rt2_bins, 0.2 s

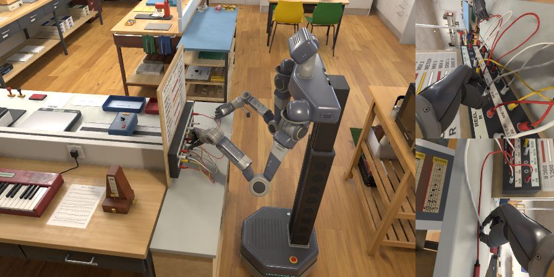R 462 -414 12, 64 -33 -70, 56 82 12, 7, tips 12 32 123, 15 65 125, 6 43 74, -10 40 66, -21 39 60. L 557 94 171, 70 -1 -71, 2 100 0, 9, tips 14 -30 124, 15 -64 126, 7 -44 68, -10 -42 61, -21 -40 54. Base. Camera 316 1390 1222, 9 -79 -61, -99 -11 -1

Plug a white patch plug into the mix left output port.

0 128 128 128 128 128 128 246 127 134 128 128 124 128 128 128 128 128 128 128 128 128 128 129 128 128 128 128 128 232 128 128 128 128 128 128 127 127 129 128 128 129 128 128 129 128 128 128
